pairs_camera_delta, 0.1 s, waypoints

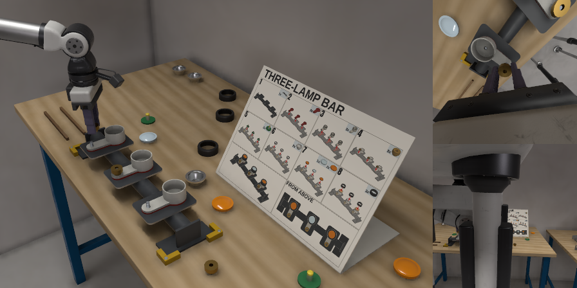R -311 -46 1159, 2 84 54, -2 54 -84, 26. Base. Camera 711, -1 -84 -54

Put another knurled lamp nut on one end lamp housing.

position x=-10 y=+14 z=+7 rotation rx=+0.0 ry=-5.6 rz=-3.3 grip=-26 | base forward=-1 left=+0 turn_left=+0.0
